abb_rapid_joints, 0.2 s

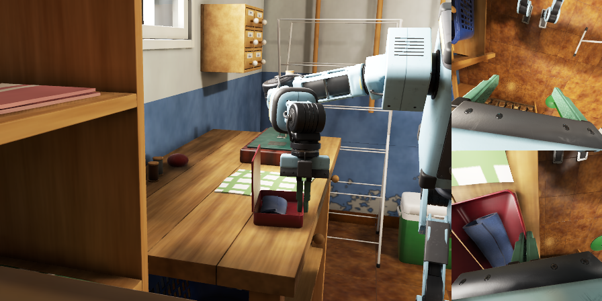R joints -13 74 32 126 72 -82 19, 348 -460 25, 11 2 -99, -13 99 1, 2. L joints 136 11 -84 96 108 -97 87, 432 -14 260, 0 0 -100, 0 100 0, 110. Torso joints 373. Camera 1416 -333 405, -93 -28 -23, -29 96 1
T_ROB_R: MoveAbsJ [-12.8,73.9,32.3,126.2,72.2,-81.8,19.3], vmax, fine, tool0;
T_ROB_R: g_MoveTo 2.4;
T_ROB_L: MoveAbsJ [136.4,11.3,-84.4,96.4,107.6,-96.7,87.0], vmax, fine, tool0;
T_ROB_L: g_MoveTo 110.0;
Set_torso [372.8];

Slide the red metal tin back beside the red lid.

T_ROB_R: MoveAbsJ [-12.5,73.8,33.2,126.4,73.0,-82.9,19.3], vmax, fine, tool0;
T_ROB_R: g_MoveTo 0.0;
